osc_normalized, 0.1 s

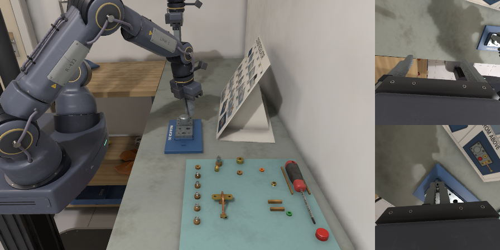R 470 158 914, 12 14 -98, 71 -71 -2, 8. L 424 416 1102, 0 0 -100, 0 -100 0, 110. Base. Camera 498 -761 1350, -4 88 -47, 100 2 -4

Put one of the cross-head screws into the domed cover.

[0.001, -0.001, -0.016, 0.000, 0.000, 0.000, 0.99, 0.000, 0.000, 0.000, 0.000, 0.000, 0.000, -1.00, 0.000, 0.000, 0.000]
